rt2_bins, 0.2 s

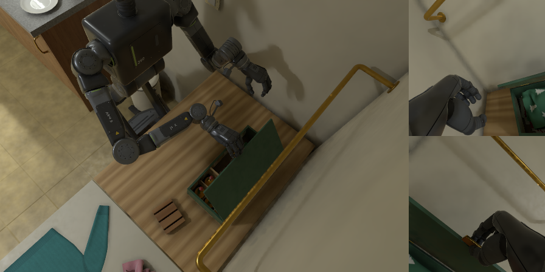R 581 -11 1045, 70 0 -72, 72 8 69, 2, tips 15 34 124, 21 51 125, 5 50 125, -13 50 121, -28 49 109. L 479 227 1094, 34 0 -94, -88 -34 -32, 30, tips 15 -24 124, 21 -69 126, 4 -69 125, -13 -70 122, -27 -71 110. Base. Camera 692 -449 2052, -23 35 -91, 75 66 7

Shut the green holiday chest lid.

0 126 128 126 128 128 128 255 128 128 128 128 128 128 128 128 128 128 128 128 128 128 128 128 128 128 128 128 128 175 128 128 128 128 128 128 128 128 128 128 128 128 128 128 128 128 128 128
